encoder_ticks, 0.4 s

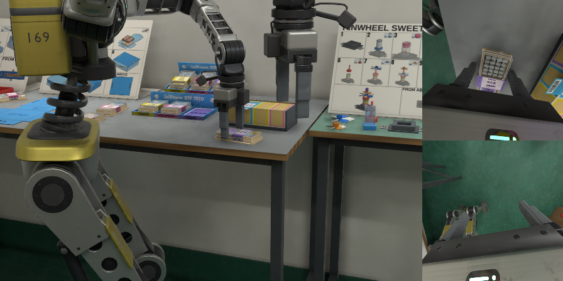R joints -15 118 9 106 114 -76 19, 378 -410 223, 0 0 -100, 0 -100 0, 110. L joints 91 38 -118 113 -101 64 39, 371 142 22, 0 0 -100, 63 78 0, 70. Torso joints 409. Base. Camera 127 -1309 435, 12 95 -29, 99 -13 -2
1874,3386,2154,3253,3346,1182,2263,110,3087,2476,702,3336,902,2780,2491,70,409,0,0,2048

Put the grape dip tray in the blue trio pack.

1874,3386,2154,3253,3346,1182,2263,110,3088,2481,700,3343,900,2781,2493,53,409,0,0,2048
